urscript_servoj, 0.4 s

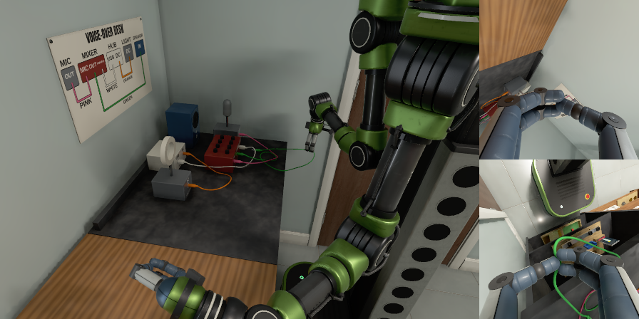R joints 62 -23 129 -12 -92 -139, 192 -404 21, 10 36 -93, 24 90 38, 0, tips 0 -8 130, 12 5 131, -12 5 131. L joints 52 2 100 105 -56 133, 541 449 226, 84 -51 -20, 46 46 75, 0, tips 0 4 129, 12 -2 130, -12 -3 130. Torso joints 598. Base. Camera 318 755 688, 14 -83 -54, -98 -18 2
servoj([1.0897, -0.4035, 2.2433, -0.2062, -1.6022, -2.4314]) # right
rq_move(255) # right
set_thumb([0.000, -0.008, 0.130]) # right
set_index([0.012, 0.005, 0.131]) # right
set_middle([-0.012, 0.005, 0.131]) # right
servoj([0.9095, 0.0271, 1.7488, 1.8404, -0.9748, 2.3159]) # left
rq_move(255) # left
set_thumb([0.000, 0.004, 0.129]) # left
set_index([0.012, -0.002, 0.130]) # left
set_middle([-0.012, -0.003, 0.130]) # left
set_torso([0.598])
set_base([0.000, 0.000, 0.0000])

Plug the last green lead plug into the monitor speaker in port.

servoj([1.0936, -0.4049, 2.2446, -0.2073, -1.6004, -2.4387]) # right
set_thumb([0.000, -0.001, 0.126]) # right
set_index([0.012, 0.001, 0.128]) # right
set_middle([-0.012, 0.000, 0.128]) # right
set_thumb([0.000, 0.003, 0.128]) # left
set_index([0.012, -0.003, 0.130]) # left
set_middle([-0.012, -0.002, 0.129]) # left
set_base([0.000, 0.000, 0.0003])
